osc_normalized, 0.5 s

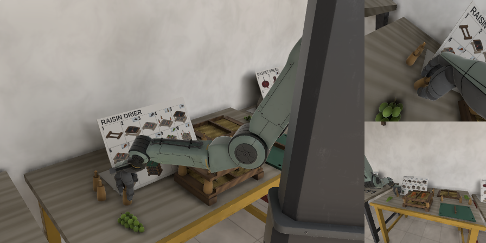R 321 553 48, 0 0 -100, 81 59 0, 39, tips 20 27 149, 30 85 150, 8 85 150, -13 48 80. Base. Camera -660 245 782, 91 10 -41, 11 -99 1

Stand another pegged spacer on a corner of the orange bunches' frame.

[0.000, 0.000, 0.000, 0.000, 0.000, 0.000, 0.66, 0.001, 0.055, 0.000, 0.000, -0.069, -0.001, 0.000, -0.060, 0.000, 0.000, 0.000, 0.000, 0.000, 0.000, 0.000]
